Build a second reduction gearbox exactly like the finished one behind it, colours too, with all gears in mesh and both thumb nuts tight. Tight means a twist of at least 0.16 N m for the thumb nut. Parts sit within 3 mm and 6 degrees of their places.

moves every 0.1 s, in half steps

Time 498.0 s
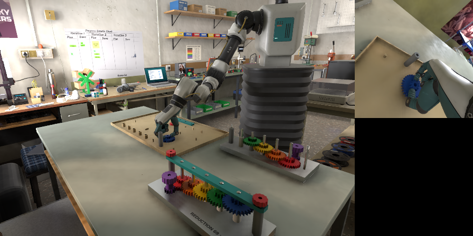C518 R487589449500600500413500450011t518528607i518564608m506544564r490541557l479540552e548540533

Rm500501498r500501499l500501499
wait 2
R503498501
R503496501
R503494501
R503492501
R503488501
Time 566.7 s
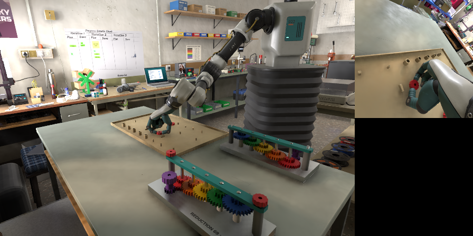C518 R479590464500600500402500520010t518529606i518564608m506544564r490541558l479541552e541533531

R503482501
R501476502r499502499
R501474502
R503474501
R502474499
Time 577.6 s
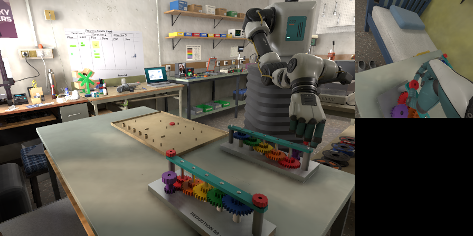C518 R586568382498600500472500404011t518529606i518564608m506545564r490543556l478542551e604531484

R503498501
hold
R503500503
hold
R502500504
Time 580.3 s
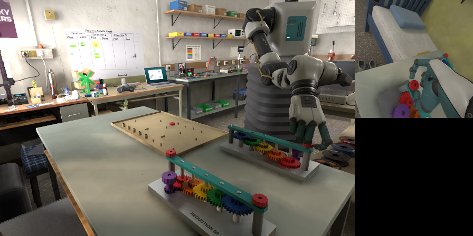C518 R586569382499600500472500404007t504531606i530561608m506545569r490542561l479540555e604531484

Rt506508499i496493498l500500501
Rt505505500i496495499r500500501
Rt505504499i496496499
Rt506503498i495497498m500500501
Rt507503498
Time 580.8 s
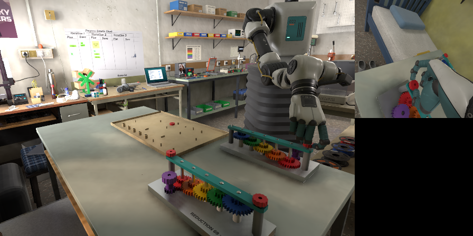C518 R586569382498600500472500404006t507533607i527562609m506545570r490542562l479540556e604531484

Rt509503497i495497497
Rt509503497i494496497
Rt509503497i494495497
Rt507503497i495494497
Rt505504497
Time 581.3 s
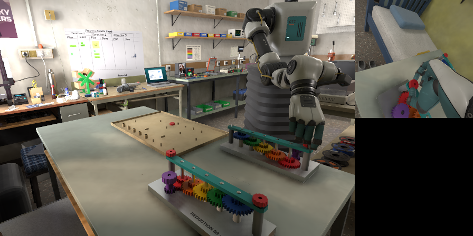C518 R585569383498600500472500404010t518530607i518565608m506545571r490542562l479540556e604531484

Rt502498499i499500499
Rt501497500i499503500
Rt500497500i499504500
Rt496498500i503503500
Rt491500500i509500500
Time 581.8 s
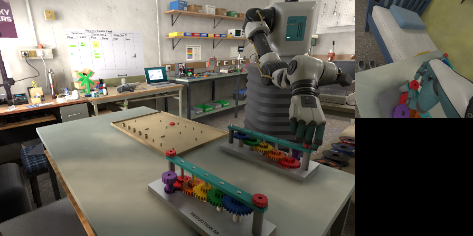C518 R586570382499600500472500404015t516527606i519569608m506545571r490542562l479540556e604531484

Rt486502500i513496500
Rt488503500i511495500
Rt494505500i504494500
Rt501507499i499493498
Rt505508499i496492498
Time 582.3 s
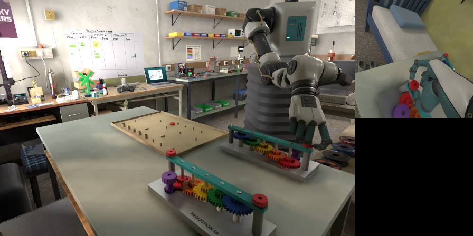C518 R586569382499600500472500404005t505533606i530560607m506545571r490542562l479540556e604531484

Rt506506499i496494498
Rt505504499
Rt506503498i496497498
Rt507503498i495497498
Rt508503498i494497498
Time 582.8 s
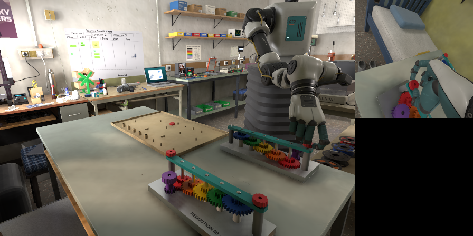C518 R586569383498600500472500404006t508533607i527562609m506545571r490542562l479540556e604531484

Rt509502497i494496497
Rt509503497i494495497
Rt508503497i495494497
Rt506504497
Rt503498499i498499499
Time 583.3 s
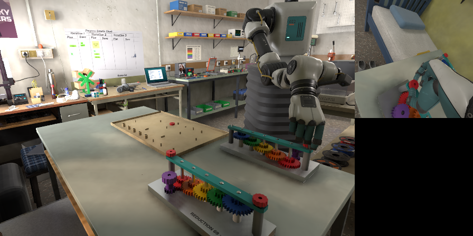C518 R586569383498600500472500404010t518530607i518565609m506545571r490542562l479540556e604531484

Rt502498499i499502499
Rt501497500i499504500
Rt498498500i501503500
Rt492499500i506501500
Rt487501500i512498500
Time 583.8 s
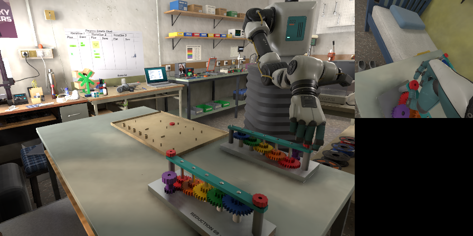C518 R586569382499600500472500404015t514527607i521568608m506545571r490542562l479540556e604531484

Rt486503500i512495500
Rt492504500i507495500
Rt499506499i501493499
Rt504508499i497493498
Rt505508499i496493498
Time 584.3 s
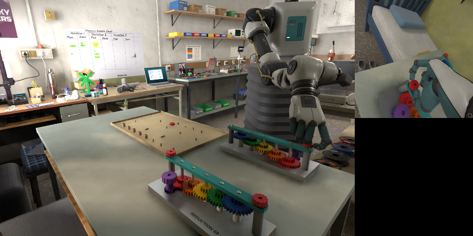C518 R586570382498600500472500404004t505533607i529560607m506545571r490542562l479540556e604531484

Rt505505499
Rt506504498i496496498
Rt507503498i495497498
Rt507503498i494497498
Rt508503497i494497497
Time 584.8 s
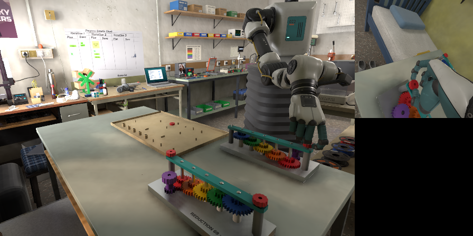C518 R586569383498600500472500404007t509532608i525563609m506545571r490542562l479540556e604531484

Rt509503497i494496497
Rt509503497i495495497
Ri496494497
Rt505504497
Rt502498499i499501499
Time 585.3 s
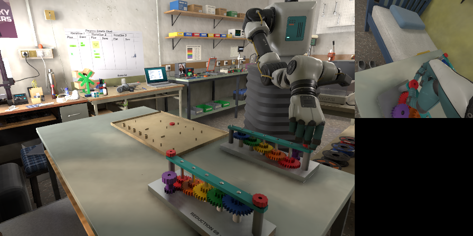C518 R585570383498600500472500404010t518530607i517564608m506545571r490542562l479540556e604531484

Rt502497500i500504500
Rt500497500
Rt495498500i504502500
Rt489500500i510499500
Rt486502500i513496500
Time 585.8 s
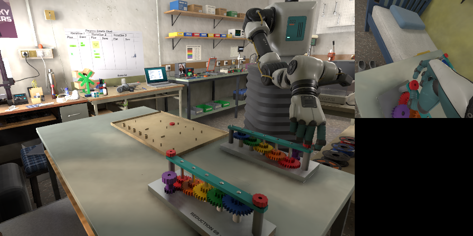C518 R586569382499600500472500404014t511527607i525568608m506545571r490542562l479540556e604531484

Rt489504500i509495500
Rt496505499i503494499
Rt502507499i498493498
Rt505508499i496492498
Rt505506500i496495499
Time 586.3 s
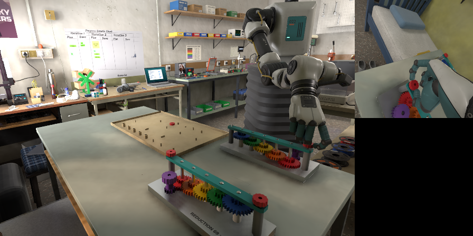C518 R586569382498600500472500404004t506533607i529560608m506545571r490542562l479540556e604531484

Rt505504499
Rt506504498i495497498
Rt507503498i495497498
Rt508503498i494497498
Rt508503497i494496497
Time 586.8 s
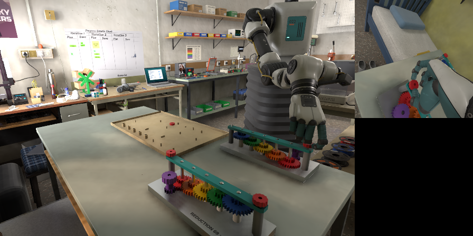C518 R586569383498600500472500404008t511532608i524564609m506545571r490542562l479540556e604531484

Rt508503497i494495497
Rt507504497
Rt506504497
Rt503498499i499500499
Rt502497499i499503499
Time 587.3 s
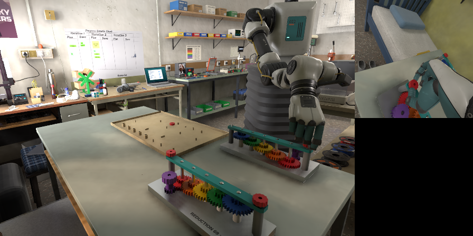C518 R585569382498600500472500404011t519529606i518565608m506545571r490542562l479540556e604531484

Rt501497500i499504500
Rt497498500i502503500
Rt491500500i507500500
Rt486502500i512497500
Rt487503500i511495500
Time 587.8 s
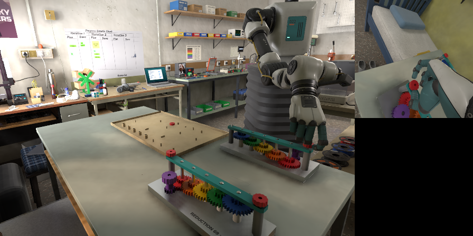C518 R586569382499600500472500404013t508528606i527566608m506545571r490542562l479540556e604531484

Rt493504500i506495500
Rt500506500i500494499
Rt504508499i496492498
Rt506506499i496493498
Ri496496499
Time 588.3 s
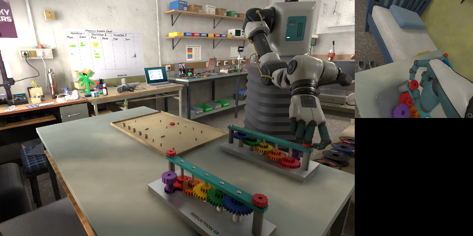C518 R586569382498600500472500404004t506533607i529560608m506545571r490542562l479540556e604531484

Rt506504498
Rt506503498i495497498
Rt508503498i495497497
Rt508503498i494497497
Rt509503497i494495497
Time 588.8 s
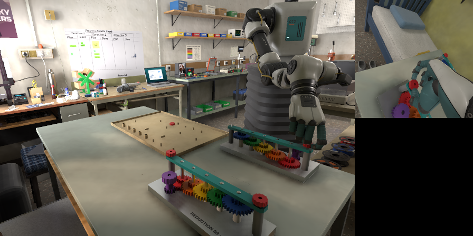C518 R586569383499600500472500404008t512532607i523564609m506545571r490542562l479540556e604531484

Rt508503497i495494497
Rt507504497i497494497
Rt503498499i498499499
Rt502498499i499501499
Rt501497500i499504500
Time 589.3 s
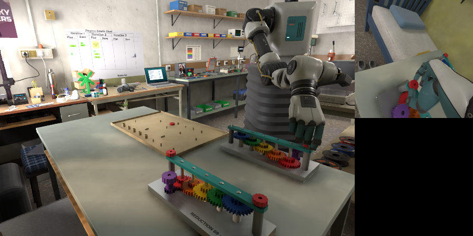C518 R586570382499600500472500404012t519528607i518566608m506545571r490542562l479540556e604531484

Rt499498500i500503500
Rt494499500i505502500
Rt488501500i511498500
Rt486503500i513495500
Rt490504500i508495500
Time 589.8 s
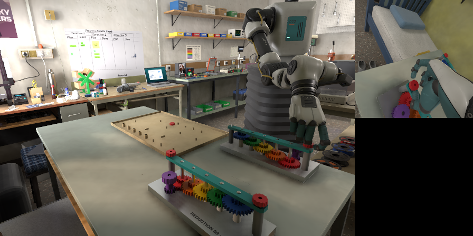C518 R586569382499600500472500404011t506528607i530565608m506545571r490542562l479540556e604531484

Rt497505499i502494499
Rt503507499i497493498
Rt505508499i495492498
Rt505505499i496495498
Rt506504499
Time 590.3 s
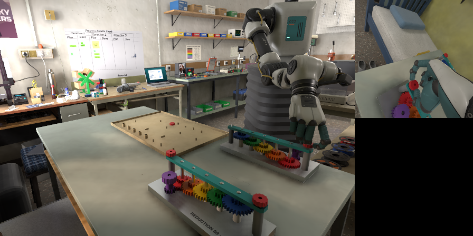C518 R586569382498600500472500404004t505533607i528560608m506545571r490542562l479540556e604531484

Rt507503498i496497498
Rt508503498i495497498
Rt508503498i494497498
Rt509503497i494496497
Rt508503497i494495497
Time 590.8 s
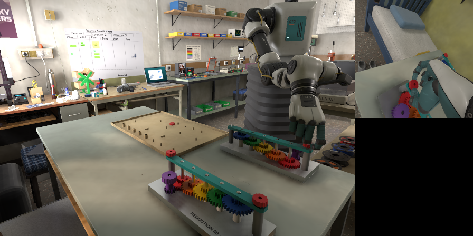C518 R586569383498600500472500404008t513532607i522565609m506545571r490542562l479540556e604531484

R502500499t508503497
hold
Rt503498499i499500499
Rt502497499i499504499
Rt501497500
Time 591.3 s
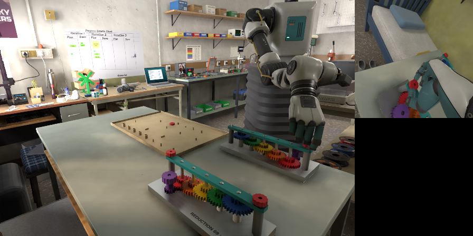C518 R586570382499600500472500404013t519528606i517567608m506545571r490542562l479540556e604531484

Rt496498500i503503500
Rt490500500i509500500
Rt486502500i513496500
Rt488503500
Rt494505500i504494500
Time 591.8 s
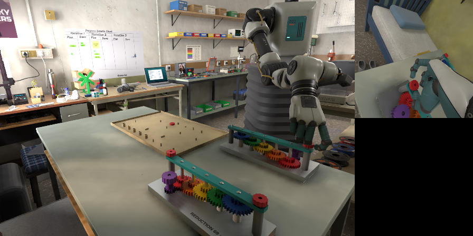C518 R586570382499600500472500404011t504529607i530565608m506545571r490542562l479540556e604531484

Rt501507499i499493499
Rt505508499i496492499
Rt506506499i496494498
hold
Rt506504498i496496498
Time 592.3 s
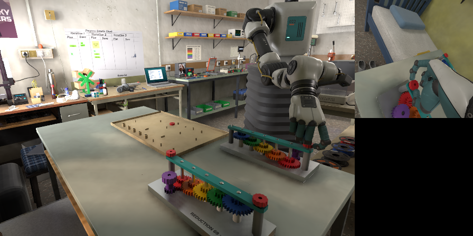C518 R586570382498600500472500404005t506532607i529560608m506545571r490542562l479540556e604531484

Rt507503498i495497498
Rt508503498i494497498
Rt509503497i494496497
Rt508503497i494495497
Rt508504497i495494497
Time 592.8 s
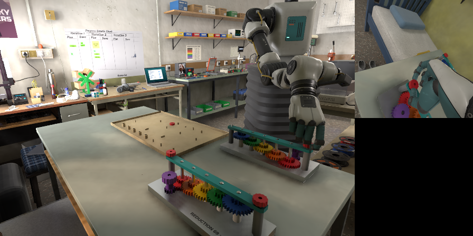C518 R586570383499600500472500404009t515531608i520565609m506545571r490542562l479540556e604531484

hold
Rt503499499i498500499
Rt502498499i499503499
Rt501497499i499504499
Rt498497500i501503500
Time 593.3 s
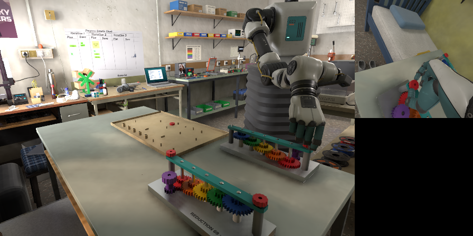C518 R586570382499600500472500404014t519527606i517567608m506545571r490542562l479540556e604531484

Rt493499500i507501500
Rt488501500i512498500
Rt486503500i512495500
Rt492504500i507495500
Rt498506499i501494499
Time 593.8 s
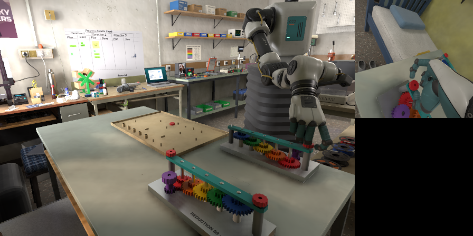C518 R586570382499600500472500404010t504530607i531563608m506545571r490542562l479540556e604531484

Rt504508499i497493499
Rt505508498i495492498
Rt505505499i496495499
Rt505504499i496496498
Rt507503499i496497498
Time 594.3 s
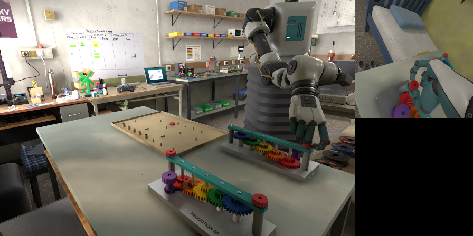C518 R586569382498600500472500404005t506533607i528560608m506545571r490542562l479540556e604531484

Rt508503498i495497497
Rt509503497i494497497
Rt509503497i494496497
Rt508503497i494495497
Rt507504497
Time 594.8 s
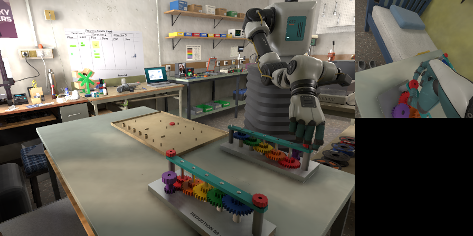C518 R586570383498600500472500404009t516530607i519565609m506545571r490542562l479540556e604531484

hold
Rt502498499i499501499
Rt501497500i499504500
Rt500497500i500504500
Rt495498500i504502500
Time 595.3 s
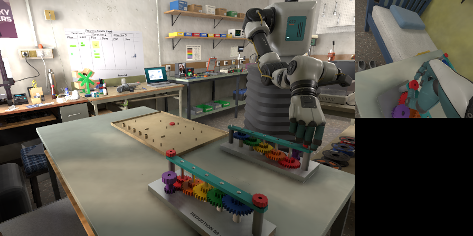C518 R586570382499600500472500404015t519527607i517568608m506545571r490542562l479540556e604531484

Rt489500500i510499500
Rt486503500i513496500
Rt489504500i509495500
Rt495505499i503494499
Rt502507499i498493499
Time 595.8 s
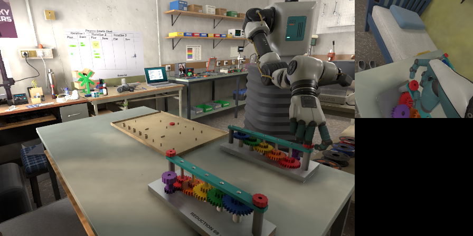C518 R586570382499600500472500404008t504531606i530562608m506545571r490542562l479540556e604531484

Rt505508499i496492498
Rt506505499
Ri497496498
Rt506503498i496497498
Rt507503498i495497498
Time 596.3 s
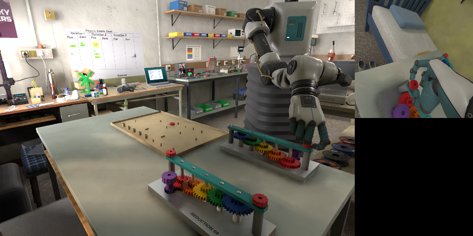C518 R586569382498600500472500404005t507533607i528561608m506545571r490542562l479540556e604531484

Rt508503498i494497498
Rt509502497i493496497
Rt509503497i494495497
Rt508503497i495494497
Rt506504497
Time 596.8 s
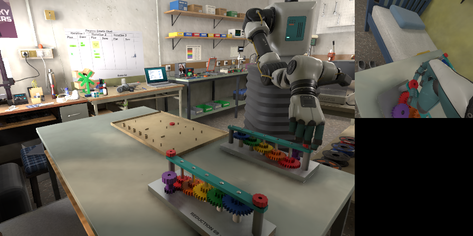C518 R585569383498600500472500404009t516530607i518565609m506545571r490542562l479540556e604531484

Rt503498499i498500499
Rt503497499i500503499
Rt502497499i500504499
Rt498498500i502503500
Rt491500500i507500500
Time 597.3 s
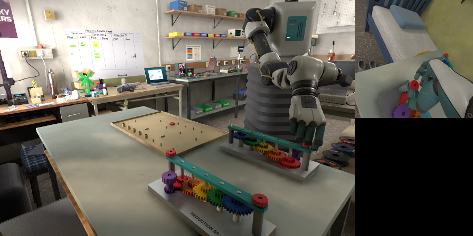C518 R586570382499600500472500404015t518527606i519568608m506545571r490542562l479540556e604531484

R502496504t486502500i512497500
Rt487503500i512495500
Rt493504500i506495500
Rt500506500i500493499
Rt504508499i496492498
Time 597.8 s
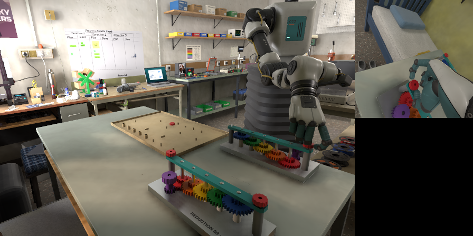C518 R586570382499600500472500404006t505532606i530561607m506545571r490542562l479540556e604531484

Rt506506499i496493498
Ri496496499
Rt506504498i496497498
Rt506504498i495497498
Rt507503498i494497498
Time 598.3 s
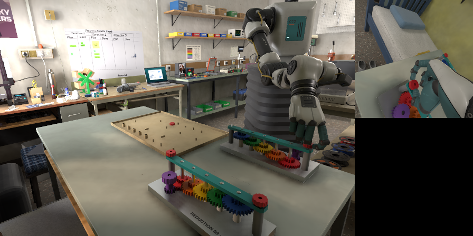C518 R586569383499600500472500404006t508532607i527562609m506545571r490542562l479540556e604531484

Rt508503497i494496497
Rt508503497i494495497
Rt508503497i495494497
Rt506504497
Rt503498499i498499499
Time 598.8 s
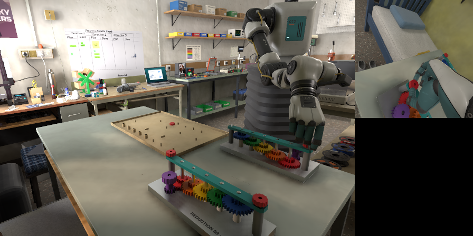C518 R586570382498600500472500404010t518530607i518565609m506545571r490542562l479540556e604531484

Rt502498499i499502499
Rt501497500i499504500
Rt499498500i500504500
Rt494499500i506502500
Rt488501500i511498500
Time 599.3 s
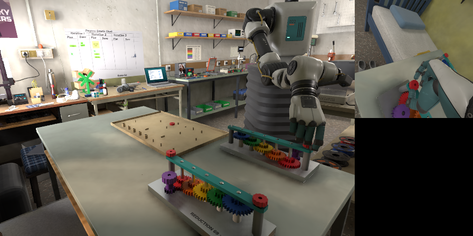C518 R586570382499600500472500404015t515527607i521569608m506545571r490542562l479540556e604531484

Rt486503500i513495500
Rt491504500i508494500
Rt497505499i502494499
Rt503507499i497493498
Rt505508499i495493498
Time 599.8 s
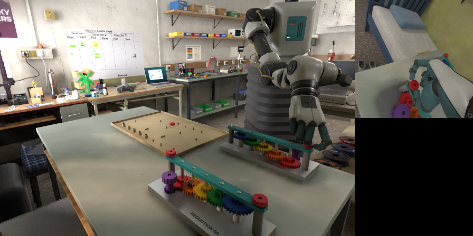C518 R586570382499600500472500404004t505533606i529560607m506545571r490542562l479540556e604531484

Rt505505499
Rt505504499
Rt506503498i496496497
Rt508503498i495497497
Rt509503498i494497498
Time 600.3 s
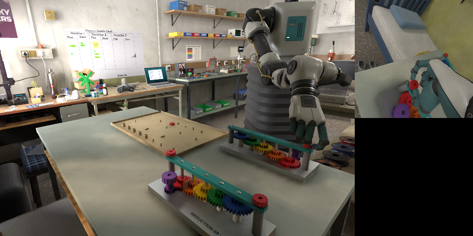C518 R586569383498600500472500404006t509532607i526563609m506545571r490542562l479540556e604531484

Rt509502497i494496497
Rt508503497i494495497
Rt507503497i495494497
hold
Rt502498499i498500499
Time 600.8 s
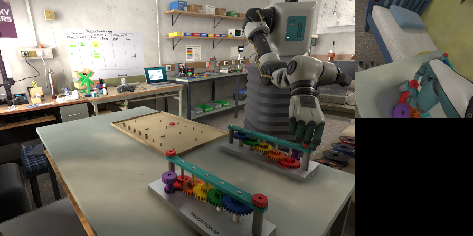C518 R585570383498600500472500404010t518530607i517565608m506545571r490542562l479540556e604531484

Rt501496500i499503500
Ri500504500
Rt496498500i503503500
Rt490500500i509500500
Rt486502500i513496500
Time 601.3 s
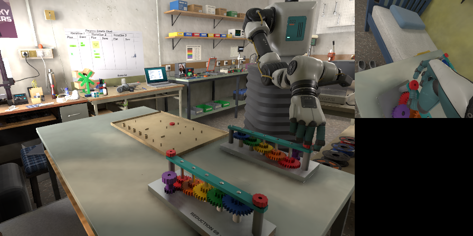C518 R586570382499600500472500404015t512527607i523568609m506545571r490542562l479540556e604531484

Rt488503500i511495500
Rt494505500i504494499
Rt501507499i498493498
Rt505508499i495492498
Rt506506499
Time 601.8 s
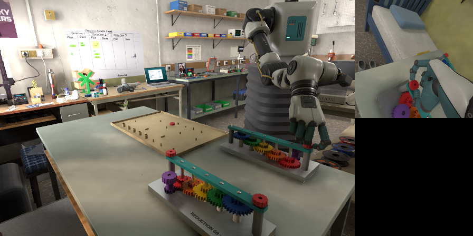C518 R586570382498600500472500404004t505533607i529560608m506545571r490542562l479540556e604531484

hold
Rt506503499i496496498
Rt507503498i495497498
Rt508503498i494497498
Rt509503497i494496497
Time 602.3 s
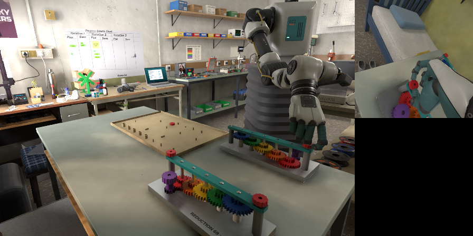C518 R586569383498600500472500404007t510532608i524564609m506545571r490542562l479540556e604531484

Rt509503497i495495497
Rt508503497i495494497
Rt506504497
Rt503498499i498499499
Rt502497499i499502499
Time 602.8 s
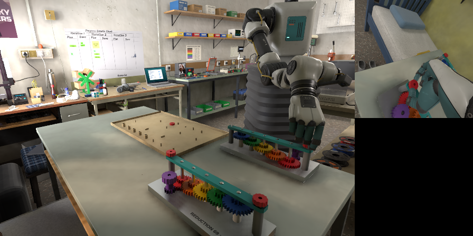C518 R585570382498600500472500404011t518529607i517565608m506545571r490542562l479540556e604531484

Rt502497499i500504499
Rt499498500i501503500
Rt493499500i507501500
Rt487501500i511498500
Rt486503500i512495500
